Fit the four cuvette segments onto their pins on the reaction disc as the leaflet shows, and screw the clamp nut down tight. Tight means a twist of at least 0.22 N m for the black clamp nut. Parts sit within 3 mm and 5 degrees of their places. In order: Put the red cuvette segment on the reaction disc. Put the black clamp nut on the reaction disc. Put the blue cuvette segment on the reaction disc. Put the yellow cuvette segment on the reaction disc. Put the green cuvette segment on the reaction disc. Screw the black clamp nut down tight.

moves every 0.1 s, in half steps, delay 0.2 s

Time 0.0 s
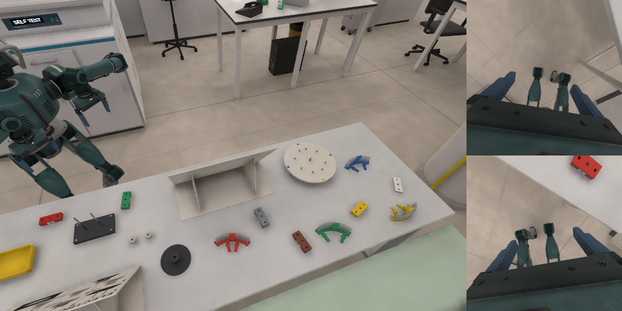C549 R306694412500600501451501413110e256672365 L343688471501600499450500413110e353657541

hold
R500496500 L500496500
R500488500e500488500 L500488500e500488500
R500476500e500474500 L500474500e500474500
R500462500e500462500 L500462500e500462500
R500454500e501456502 L500454500e499456498
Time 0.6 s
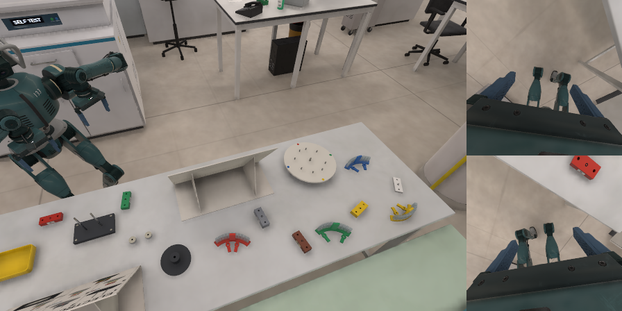C549 R306692412500600501451501413110e256671365 L343686471501600499450500413110e353656541

R500450500e503454501 L500450500e499456498
R500452500e501456502 L500452500e499456498
R500458500e500460500 L500460500e500460500
R500460500e500460500 L500462500e500460500
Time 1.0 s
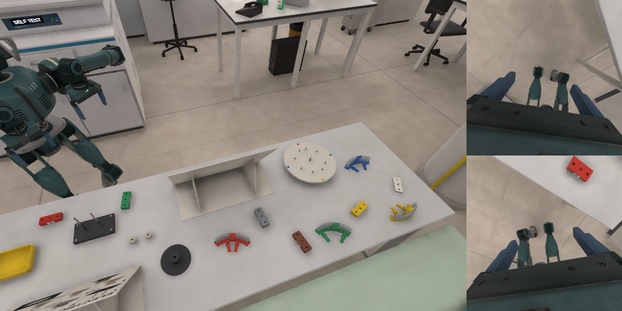C549 R306683412500600501451501413110e256663366 L343676471501600499450500413110e353648541

R500462500e500460500 L500462500e500460500
R500460500e500460500 L500460500e500460500
R500462500e500462500 L500462500e500462500
R500464500e500464500 L500464500e500462500
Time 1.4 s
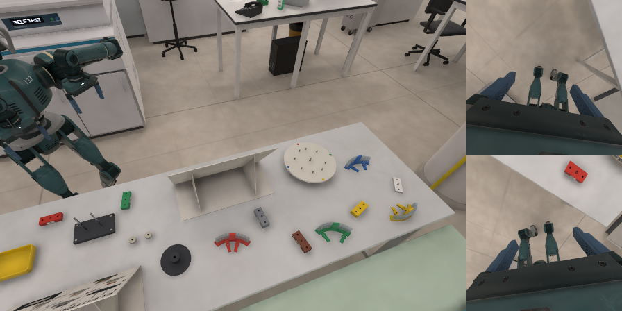C549 R306674412500600501451501413110e256654366 L343668471501600499450500413110e353639541

R500464500e500462500 L500462500e500462500
R500460500e500460500 L500460500e500460500
R500458500e500460500 L500458500e500460500
R500462500e500462500 L500462500e500462500
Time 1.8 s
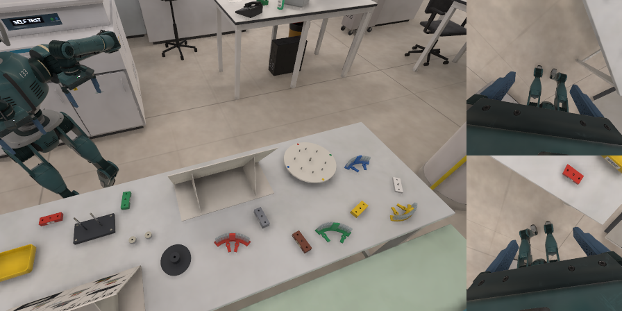C549 R306666412500600501451501413110e256646366 L343659471501600499450500413110e353631541

R500466500e500464500 L500464500e500464500
R500464500e500464500 L500464500e500464500
R500464500e500464500 L500466500e500464500
R500472500e499468498 L500474500e501468502
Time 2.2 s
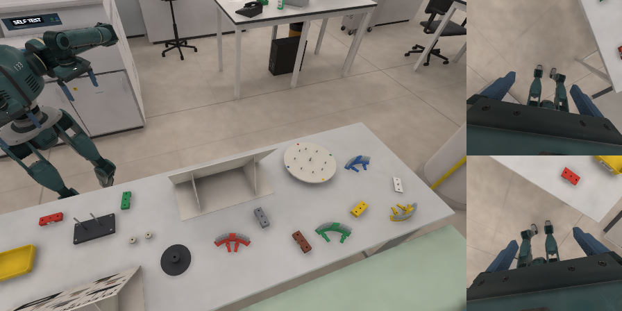C549 R306658412500600501451501413110e256637366 L343651471501600499450500413110e353622541

R500486500e496480498 L500486500e502478503
hold
hold
hold
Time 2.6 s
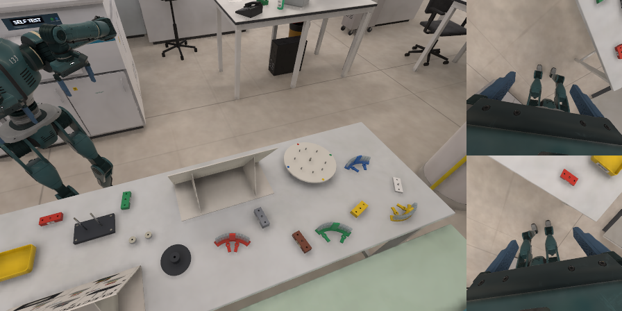C549 R306653412500600501451501413110e256631365 L343647471501600499450500413110e353616541

hold
hold
B501501500
B505502501
B510505501
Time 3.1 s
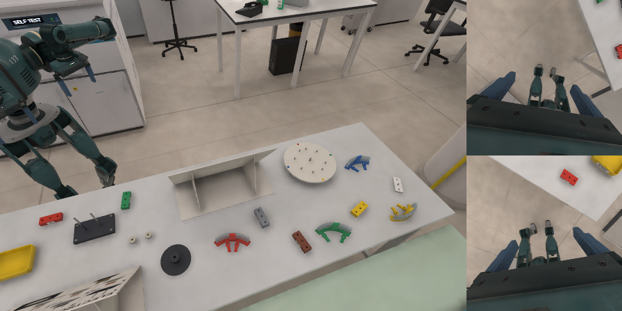C549 R306653412500600501451501413110e256631365 L343647471501600499450500413110e353616541

B516508502
B521510503
B526512504
B530515504
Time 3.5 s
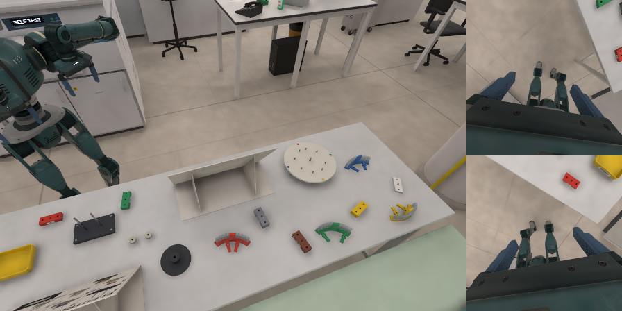C549 R312653412500600501451501413110e261631365 L348647471501600499451500413110e357616541

B534518504
B539520505
B543521506
B547523506
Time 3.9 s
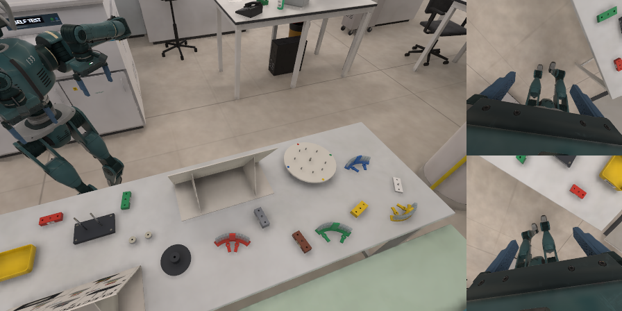C549 R327653412500600501452501412110e276631365 L363647471501600499452500412110e370616542

B551525507
B554527507
B557528508
B559530508
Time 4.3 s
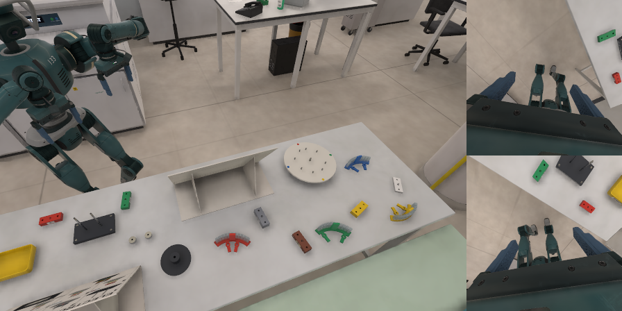C549 R352653412500600501454501411110e300631364 L386647472501600499453500412110e391616543

B562531508
B564532508
B566533509
B567533509
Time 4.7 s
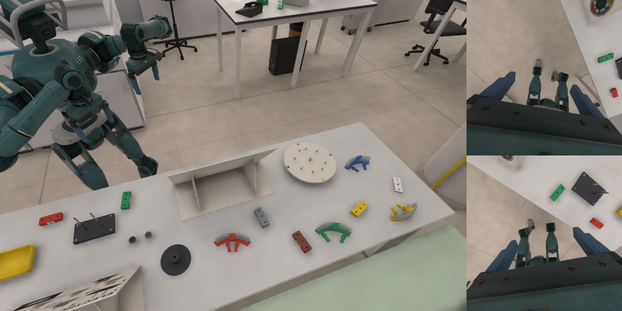C549 R382653414500600501456501410110e331631364 L415647475501600499455500410110e418616545

B568534509
B568534509
B568534509
B568534509
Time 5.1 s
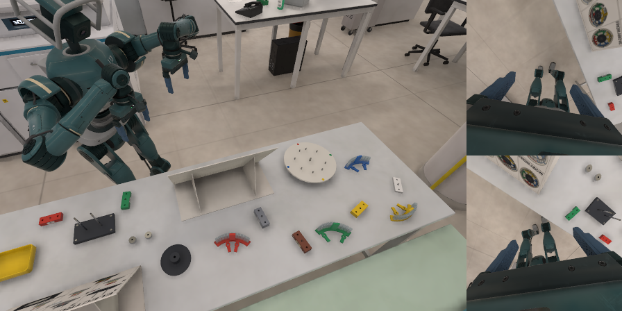C549 R416653416500600501458501409110e366631365 L448647478501600499458500409110e448616548

B567534509
B566533509
B564532508
B562531508
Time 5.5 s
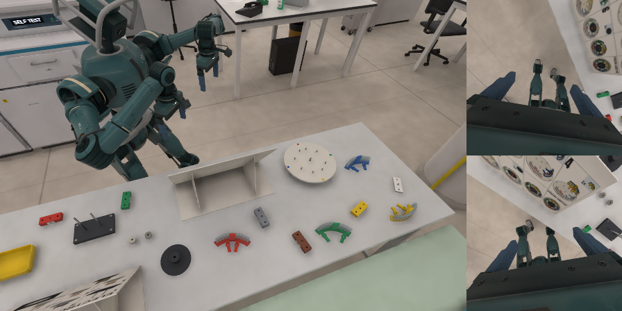C549 R451653419500600501461501408110e402631367 L480647482501600499460500408110e479616553

B560530508
B558529508
B555527507
B551525507
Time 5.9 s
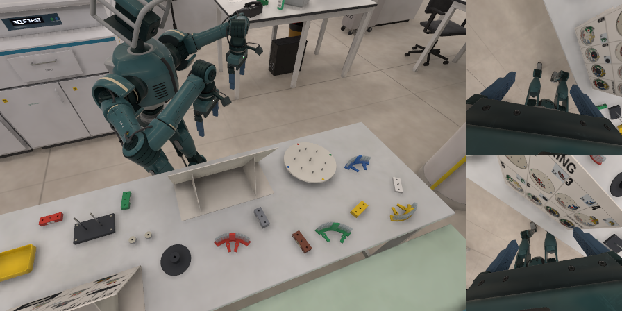C549 R481653423500600501463501407110e434631370 L510647486501600499463500407110e507616557

B548524507
B544522506
B540520505
B536518504
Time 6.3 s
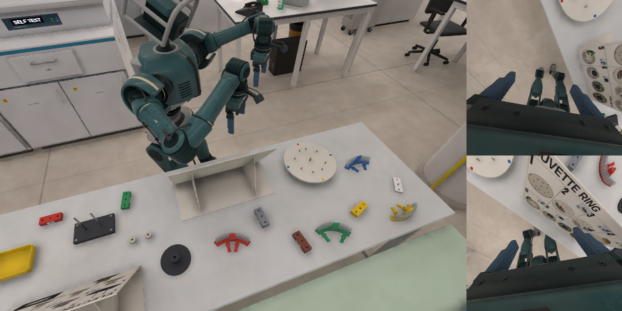C549 R507653426500600501465501406110e462631372 L534647490501600499464500407110e530616561

B532515504
B527513504
B521511503
B516508502
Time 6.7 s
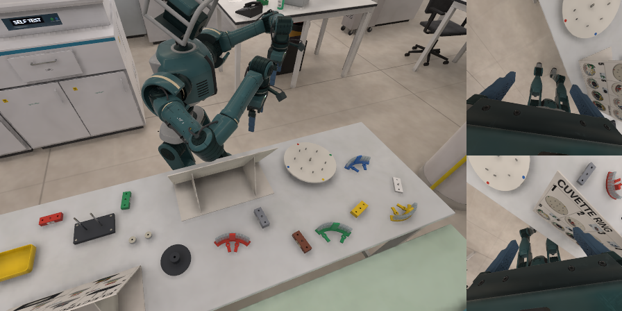C549 R524653429500600501466501406110e481631375 L550647493501600499466500406110e547616564

B512505502
B507503501
hold
hold
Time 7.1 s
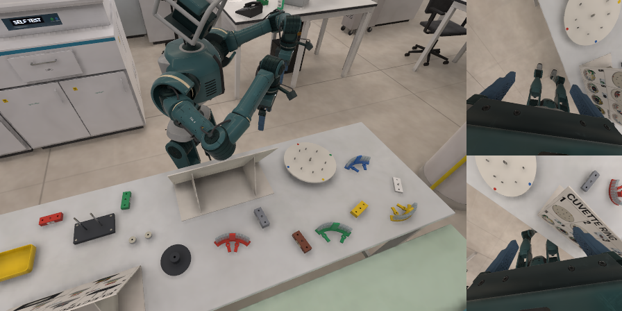C549 R532653430500600501467501406110e490631376 L557647495501600499466500406110e555616566

hold
hold
hold
hold
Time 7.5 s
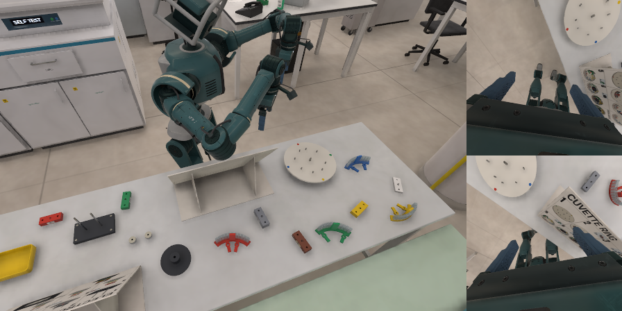C549 R531653430500600501467501406110e491631376 L557647495501600499466500406110e555616566

hold
R492492479500520500460e476480486
R485484454500542500460e447456472
R475486431500562500460e417450460
R467496416500574500500e398448461
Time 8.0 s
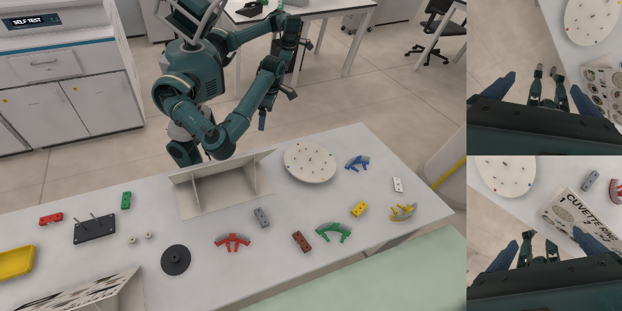C549 R531653429500600501462501408110e489630375 L557647495501600499466500406110e555616566

R466506408500580500500e396462466
R466510408500582500500e409492472
R467514410500582500460e421514476
R466512408500580500460
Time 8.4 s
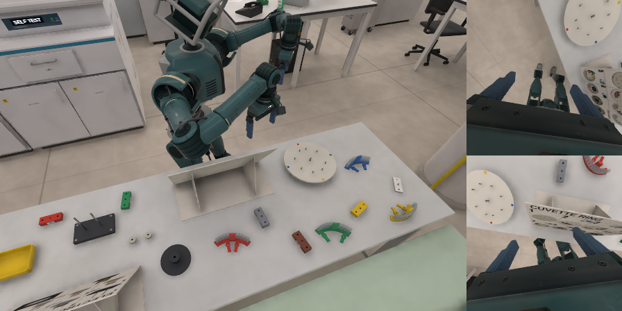C549 R526651412500600501421501438105e469620367 L557647495501600499466500406110e555616566

R465514404500580500460
R463516400500582500460
R466520402498582501465
R467522404498582501500
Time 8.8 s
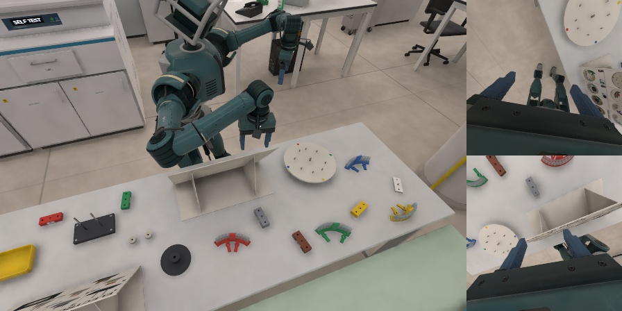C549 R519654393501600501400501493069e453624363 L557647495501600499466500406110e555616566

R466528406500580500500
R467532410500580500500
R468538412498580501500
R468544414498582501500
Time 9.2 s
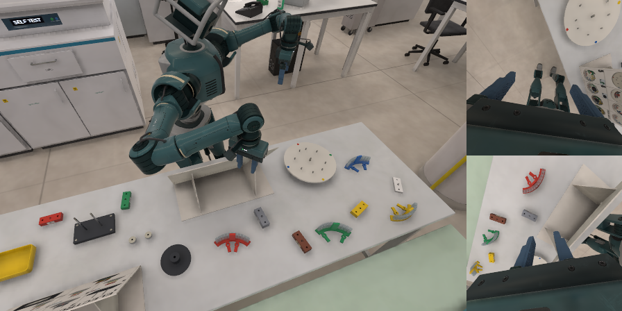C549 R512659372501600501414501551034e441630361 L557647495501600499466500406110e555616566

R469556422500582500500
R473570433500578500500
R477590442498568501500
R480602452498554501500
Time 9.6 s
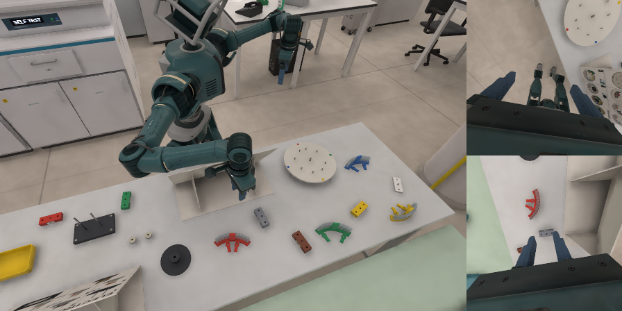C549 R506669353501600500459500591034e432634362 L557647495501600499466500406110e555616566

R486592469500532500500
R493570488499512498500
R499536498
R501512502500500500500
